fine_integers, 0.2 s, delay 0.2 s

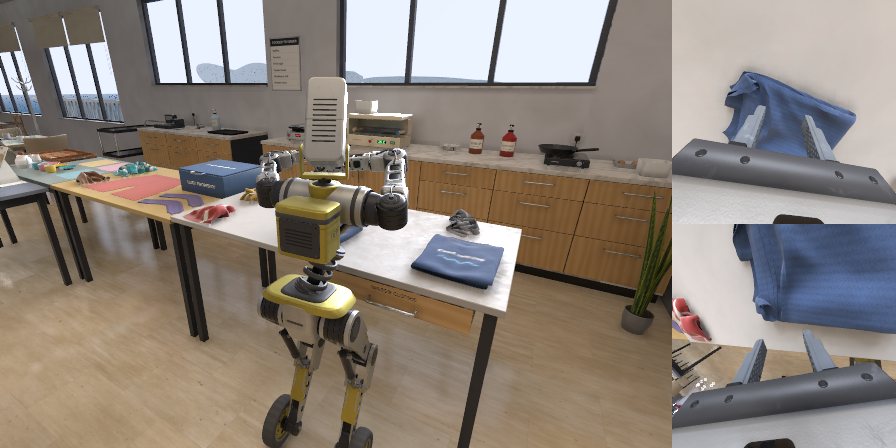R 308 231 978, 4 44 -90, -6 -90 -44, 52. L 525 229 980, 0 1 -100, -7 -100 -1, 51. Base. Camera -893 -486 1448, 84 40 -37, 43 -90 1
30810,23124,97797,-26871,971,-290,5176,52518,22890,97956,-31269,1141,12,5122,0,0,0

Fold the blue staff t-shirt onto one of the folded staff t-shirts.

30303,15162,98050,-29010,1072,-122,6076,52026,14725,98029,-31362,1154,-54,6022,-8,14,0
